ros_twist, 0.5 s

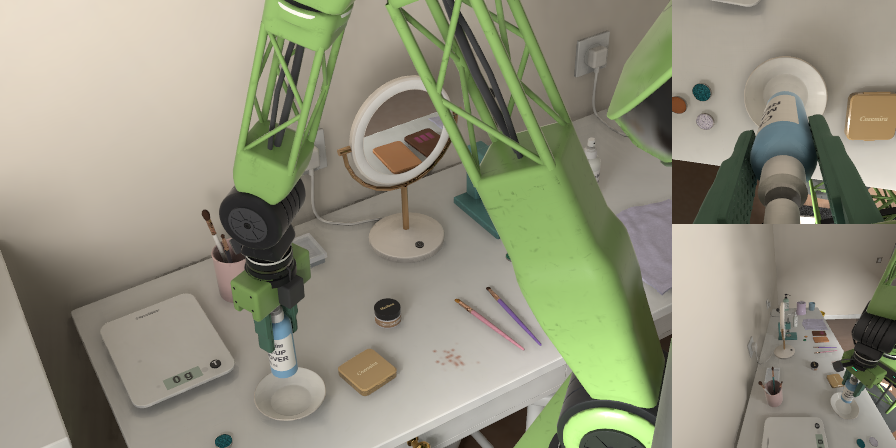R 521 124 134, 5 0 -100, 0 -100 0, 39. Base. Camera -189 760 1019, 54 -60 -59, -78 -62 -9

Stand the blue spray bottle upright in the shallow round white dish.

twist: {linear: {x: -0.007, y: 0.003, z: -0.101}, angular: {x: 0.00, y: 0.00, z: 0.00}}
gripper: {position: 0.030}
cmd_vel: {linear: {x: 0.000, y: 0.001}, angular: {z: 0.000}}
